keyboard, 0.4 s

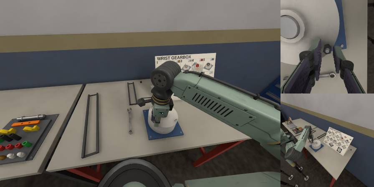R 75 392 242, 0 100 1, -5 1 -100, 20. Base. Head -8 42. Camera 488, 0 67 74, 100 0 0

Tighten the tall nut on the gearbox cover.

> d2 s5 q50
